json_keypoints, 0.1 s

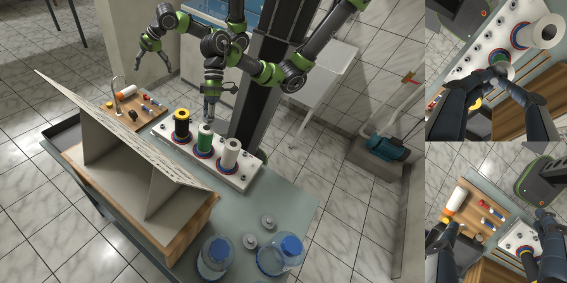R 319 -420 202, 0 0 -100, -61 79 0, 126, tips 0 -75 145, 12 74 146, -12 74 146. L 456 -40 228, 0 0 -100, 82 57 0, 8, tips 0 12 145, 12 -14 146, -12 -11 146. Base. Camera 971 207 750, -60 -25 -76, -51 85 12
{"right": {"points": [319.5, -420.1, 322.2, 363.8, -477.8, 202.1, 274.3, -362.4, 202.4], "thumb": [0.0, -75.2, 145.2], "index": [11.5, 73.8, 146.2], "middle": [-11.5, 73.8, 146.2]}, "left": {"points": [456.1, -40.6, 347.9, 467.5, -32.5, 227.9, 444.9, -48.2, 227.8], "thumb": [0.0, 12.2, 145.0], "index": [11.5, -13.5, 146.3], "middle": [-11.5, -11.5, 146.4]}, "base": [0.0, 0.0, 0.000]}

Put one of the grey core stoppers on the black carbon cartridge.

{"right": {"index": [11.5, 73.7, 146.3], "middle": [-11.5, 73.7, 146.3]}, "left": {"points": [460.5, -105.7, 351.2, 468.8, -100.5, 231.2, 452.4, -111.9, 231.2], "thumb": [0.0, 5.7, 142.6], "index": [11.5, -7.8, 144.3], "middle": [-11.5, -6.6, 144.5]}, "base": [0.3, 0.0, 0.000]}
